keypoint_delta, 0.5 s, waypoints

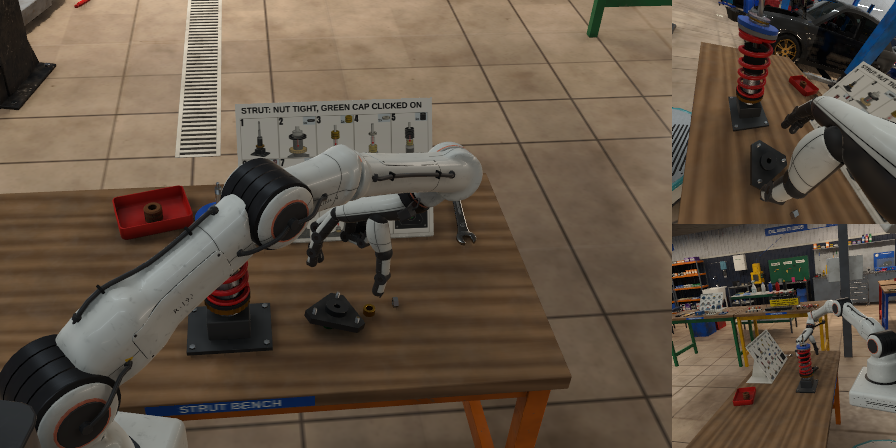R 44 1037 1145, -19 96 -21, -83 -4 56, 118, tips 21 -3 176, 33 136 178, 9 136 178, -14 57 95, -30 56 85. Base. Camera 1861, 1 63 78, 100 -2 0

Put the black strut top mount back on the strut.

R493580489497503507505501502t500501500i500499500m500500500r500500499l501500500 B500500500
